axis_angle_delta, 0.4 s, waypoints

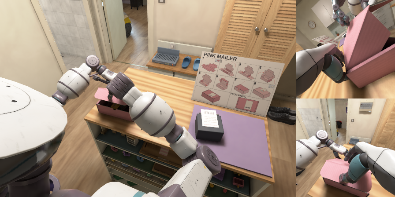R 637 171 1069, 6 50 -86, 99 5 10, 55, tips 22 20 154, 30 96 154, 6 96 154. L 780 225 927, 2 -34 -94, -2 94 -34, 34, tips 21 -31 153, 30 -86 155, 6 -86 155. Base. Camera 78 -266 1649, 67 29 -68, 38 -93 -3

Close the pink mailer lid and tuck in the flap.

right position: 0.9 0.0 -2.4; rotation: 0.04 -0.99 -0.11 7.8; gripper: 5.6; thumb: -0.1 0.0 -0.1; index: 0.0 0.0 0.0; middle: 0.0 0.0 0.0
left position: 0.0 0.0 0.0; gripper: 3.4; thumb: 0.0 0.0 0.0; index: 0.0 0.1 -0.1; middle: 0.0 0.0 0.0
base: 0.0 0.0 0.0
